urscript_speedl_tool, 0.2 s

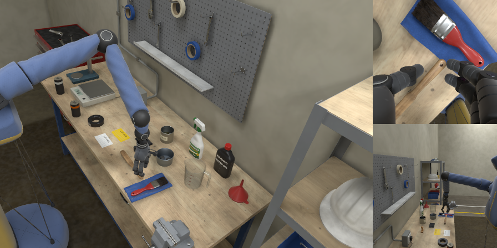R -121 1207 1121, 3 100 0, -32 1 -95, 40, tips 0 -32 176, 15 30 178, -15 30 178. Camera 1298, 6 61 79, 99 -10 0

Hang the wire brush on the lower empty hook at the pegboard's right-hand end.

speedl(in_tool([-0.060, -0.019, 0.003, -0.04, -0.03, 0.70]), a=5)
rq_move(188)
set_thumb([0.000, 0.000, 0.000])
set_index([0.000, 0.000, 0.000])
set_middle([0.000, 0.000, 0.000])
